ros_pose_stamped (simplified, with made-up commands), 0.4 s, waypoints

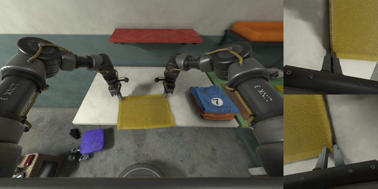R 630 -176 816, 0 5 -100, 100 6 0, 16. L 591 151 827, -10 -20 -98, -99 2 10, 3. Base. Head 0 49. Camera 128 0 1392, 66 0 -75, 0 -100 0
right_pose: {position: {x: 0.6296, y: -0.1763, z: 0.8163}, orientation: {x: -0.687, y: -0.726, z: -0.017, w: 0.019}}
right_gripper: {position: 0.0163}
left_pose: {position: {x: 0.5912, y: 0.1507, z: 0.8274}, orientation: {x: 0.701, y: -0.705, z: 0.033, w: 0.106}}
left_gripper: {position: 0.0029}
base: {forward: 0.0000, left: 0.0000, turn_left: 0.000}
head: {pan: -0.002, tilt: 0.849}

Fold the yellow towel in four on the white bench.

right_pose: {position: {x: 0.6240, y: -0.1773, z: 0.8145}, orientation: {x: -0.687, y: -0.726, z: -0.018, w: 0.018}}
right_gripper: {position: 0.0078}
left_pose: {position: {x: 0.5912, y: 0.1509, z: 0.8274}, orientation: {x: 0.701, y: -0.705, z: 0.033, w: 0.106}}
left_gripper: {position: 0.0000}
